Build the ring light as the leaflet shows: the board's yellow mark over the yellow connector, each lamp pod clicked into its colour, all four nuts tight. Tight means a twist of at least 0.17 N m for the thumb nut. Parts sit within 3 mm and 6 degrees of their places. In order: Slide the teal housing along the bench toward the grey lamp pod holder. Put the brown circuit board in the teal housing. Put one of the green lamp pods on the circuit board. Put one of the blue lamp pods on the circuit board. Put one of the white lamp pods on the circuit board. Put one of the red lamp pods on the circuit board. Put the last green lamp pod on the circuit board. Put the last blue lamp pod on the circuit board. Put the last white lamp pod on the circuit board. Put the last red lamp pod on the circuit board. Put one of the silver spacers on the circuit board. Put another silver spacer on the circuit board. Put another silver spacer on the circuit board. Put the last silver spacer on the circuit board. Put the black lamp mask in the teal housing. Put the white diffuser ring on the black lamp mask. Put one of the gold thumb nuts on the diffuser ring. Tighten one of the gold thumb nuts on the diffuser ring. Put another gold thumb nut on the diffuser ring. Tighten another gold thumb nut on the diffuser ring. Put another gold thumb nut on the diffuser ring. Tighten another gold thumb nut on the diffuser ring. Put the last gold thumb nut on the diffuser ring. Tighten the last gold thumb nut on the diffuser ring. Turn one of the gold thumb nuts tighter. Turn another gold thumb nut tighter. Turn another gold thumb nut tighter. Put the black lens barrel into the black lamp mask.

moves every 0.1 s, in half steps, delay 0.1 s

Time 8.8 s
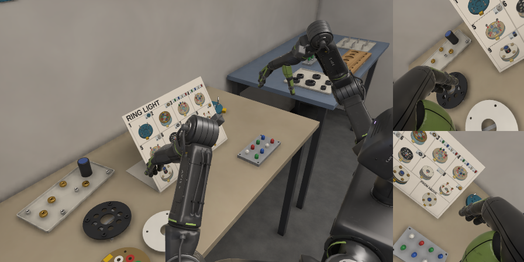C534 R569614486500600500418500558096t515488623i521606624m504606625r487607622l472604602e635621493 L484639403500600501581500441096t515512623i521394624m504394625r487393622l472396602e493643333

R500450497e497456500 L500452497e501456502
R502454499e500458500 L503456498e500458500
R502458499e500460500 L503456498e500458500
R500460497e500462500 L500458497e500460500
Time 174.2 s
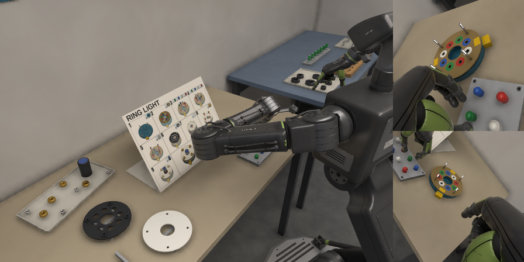C534 R641645542499600499402499522072t515488623i515605624m507544575r490540566l479539560e738616531 L565680508500600501510501401029t515475625i524432625m507432626r490459566l478461559e508634433

L499516497
L499518497498502499500
L499516497
L501516498
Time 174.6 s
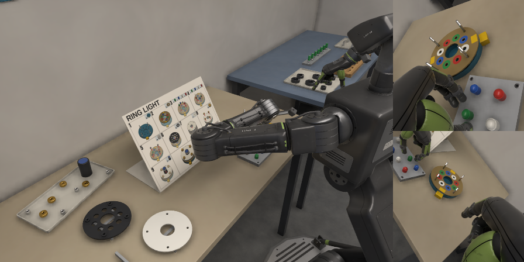C534 R641645542499600499402499522072t515488623i515605624m507544575r490540566l479539560e738617531 L565683507501600500509500400029t515475625i524432625m507431626r490459566l478461559e508635432

L501512498
L499510497
hold
hold
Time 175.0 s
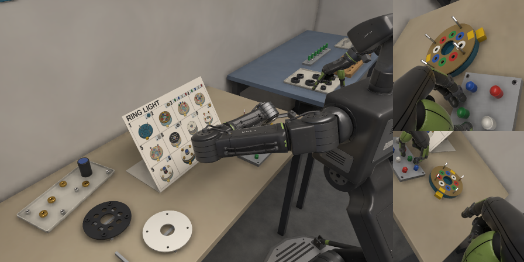C534 R641645542499600499402499522072t515488623i515605624m507544575r490540566l479539560e738616531 L565686507501600500509500400029t515475625i524432625m507431626r490459566l478461559e508636432

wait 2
L501500498
hold
L499500497
hold
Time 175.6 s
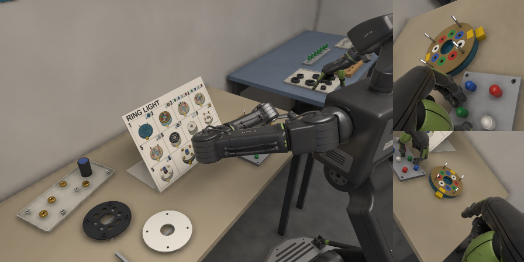C534 R641645542499600499402499522072t515488623i515605624m507544575r490540566l479539560e738616531 L565687507501600500509500400029t515475625i524432625m507431626r490459566l478461559e508637432

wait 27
Lt500494500i500504500m500506500
hold
Lt500494499i500504500m500506499
Lt500495499i500504500m500506499
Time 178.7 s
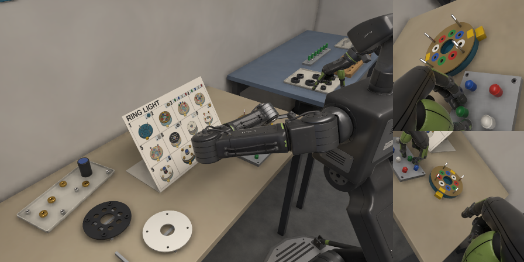C534 R641645542499600499402499522072t515488623i515605624m507544575r490540566l479539560e738616531 L565687507501600500509500400019t515470625i524435625m507437626r490459566l478461559e508637431

Lt500496500i500504500m500505500
Li500504500m500505500
L501500498t500502500i500505500m500499500
Li500505500
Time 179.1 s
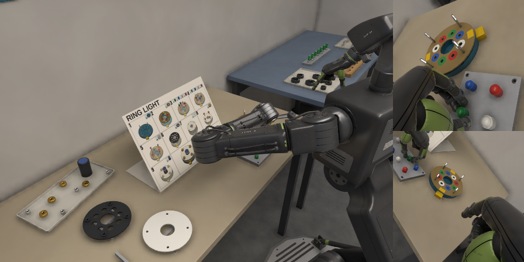C534 R641645542499600499402499522072t515488623i515605624m507544575r490540566l479539560e738616531 L565687507501600500509500400012t515467625i524440625m507441626r490459566l478461559e508637431

Li500505500
Lt500498500i500501500m500502500
Lt500493499i499502499m500504499r500500498l501500499
Lt500492498m499504498r500500497l501500497
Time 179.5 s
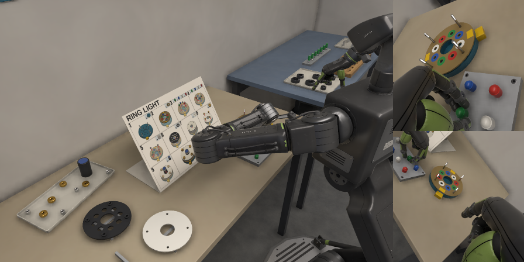C534 R641645542499600499402499522072t515488623i515605624m507544575r490540566l479539560e738616531 L565687507501600500509500400011t515468624i524443626m507440626r490459566l478461559e508637432

Li499503499m499504499
Lt500496499i500502499r500500497l500500497
Lr500500497
Ll500499498
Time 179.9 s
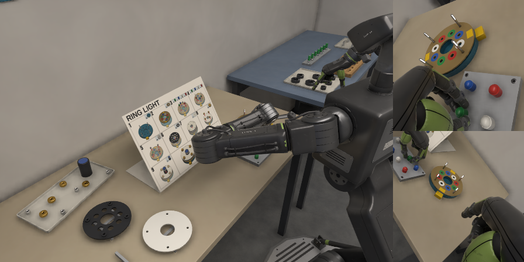C534 R641645542499600499402499522072t515488623i515605624m507544575r490540566l479539560e738616531 L565687507501600500509500400009t515466624i524443625m506440626r490460563l479461556e508637432

Lr500499498
L499496497
L499490497r500499498
L499484497t500495499m500504498
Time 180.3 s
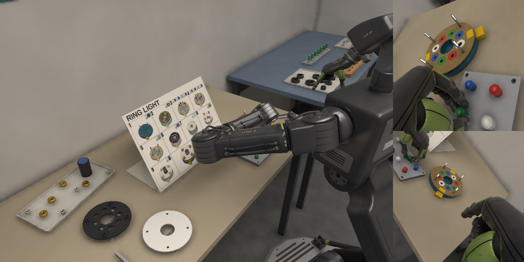C534 R641645542499600499402499522072t515488623i515605624m507544575r490540566l479539560e738616531 L565687507501600500509500400009t515466624i524443625m506441626r490459560l479460554e508637432

L498484499l500499499
L499484497
L499482497
L501482498
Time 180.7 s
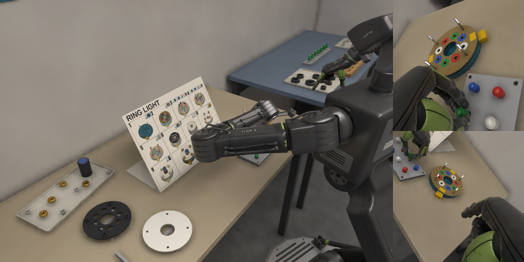C534 R641645542499600499402499522072t515488623i515605624m507544575r490540566l479539560e738616531 L565684507501600500509500400009t515466624i524444625m506441625r490458559l478459553e508635432

L501484498
L501488498t500494498r500499499
Ll500500499
Li499502499
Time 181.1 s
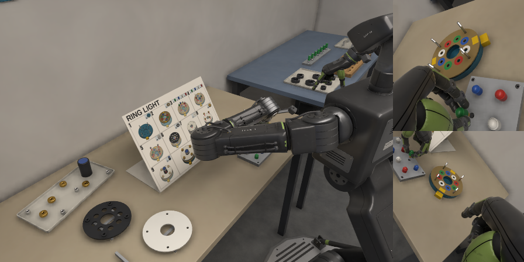C534 R641645542499600499402499522072t515488623i515605624m507544575r490540566l479539560e738616531 L565681507501600500509500400009t515466624i524443625m506441625r490458559l478459553e508634432

hold
Lm500505498r500500499
hold
hold
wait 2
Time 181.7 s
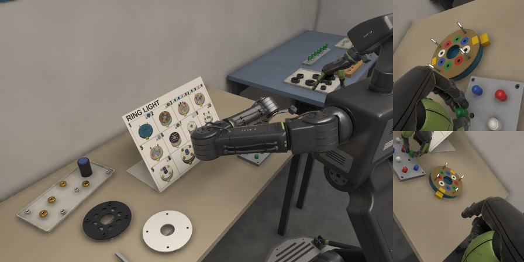C534 R641645542499600499402499522072t515488623i515605624m507544575r490540566l479539560e738616531 L565681507501600500509500400009t515466624i523444625m506441625r490458558l478459552e508634432

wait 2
L500490500
L499480502
L500468504
L499460509
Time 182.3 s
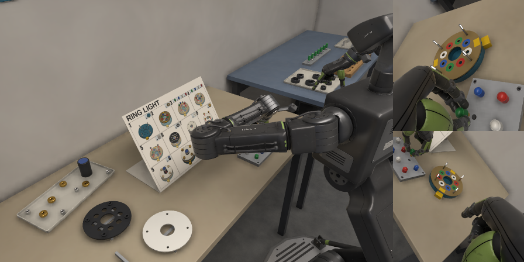C534 R641645542499600499402499522072t515488623i515605624m507544575r490540566l479539560e738616531 L565678508501600500509500400009t515466624i523444625m506441625r490458558l478459552e507633432

L496468517500508500500
L495480526500518500500
L494490534500526500500
L495494542500530500500
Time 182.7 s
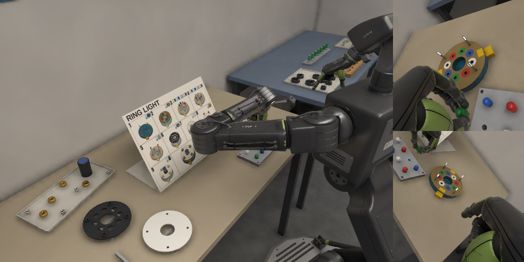C534 R641645542499600499402499522072t515488623i515605624m507544575r490540566l479539560e738616531 L564673512501600500500500400009t515466624i523444625m506441625r490458558l478459552e507630435

L494498546501532498500
L493498548503532499500e503492521
L491498547502532501500t499494498i500501500
L491498544502532501500
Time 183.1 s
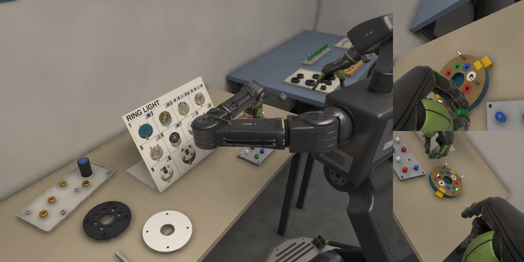C534 R641645542499600499402499522072t515488623i515605624m507544575r490540566l479539560e738617531 L563672523501600500476500403009t515466624i523444625m506441625r490458558l478459552e508628439

L491496544503532499500
L489496543503530499500
L492498538500528500500
L495504530500524500500
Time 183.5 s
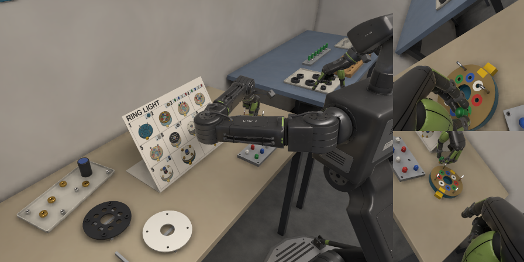C534 R641645542499600499402499522072t515488623i515605624m507544575r490540566l479539560e738617531 L561672533501600500454501411009t515466624i524443625m506441625r490458558l478459552e510628446

L497510524502516501500
L498516518502508501500
L498522511
L497528505
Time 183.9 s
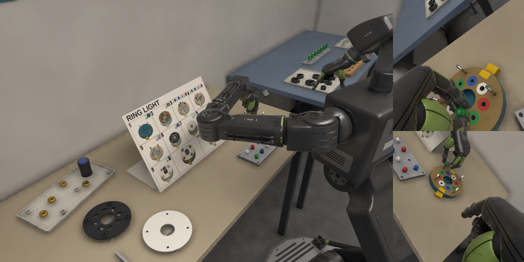C534 R641645542499600499402499522072t515488623i515605624m507544575r490540566l479539560e738617531 L561675538501600500444500417009t515466624i524443625m506441625r490458558l478459552e512630451

L499524502
L499518502
hold
L499502497
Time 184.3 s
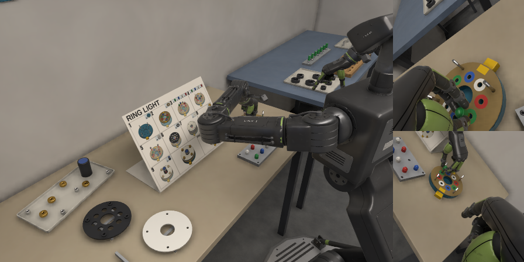C534 R641645542499600499402499522072t515488623i515605624m507544575r490540566l479539560e738617531 L560680539501600500445500417009t515466624i524443625m506441625r490458558l478459552e513633452

hold
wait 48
L498500499501500503500
L498502499502500504500
L500502500502500504500
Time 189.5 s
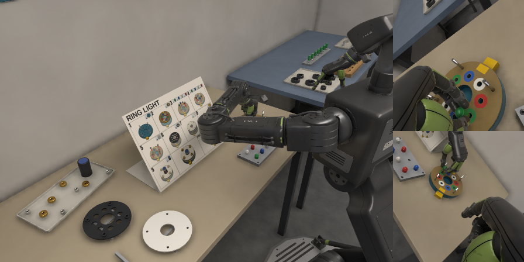C534 R641645542499600499402499522072t515488623i515605624m507544575r490540566l479539560e738617531 L560681539500600500445500417009t515466624i524443625m506441625r490458558l478459552e513633452

L501502498502500504500
L501500498
L499500497501500503500
hold
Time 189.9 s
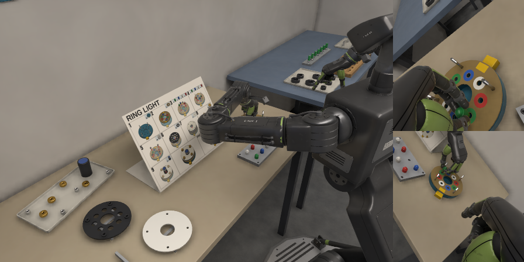C534 R641645542499600499402499522072t515488623i515605624m507544575r490540566l479539560e738617531 L560682540497600502444500417009t515466624i524443625m506441625r490458558l478459552e513633452

hold
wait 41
L499500497
L499502497
L499504497
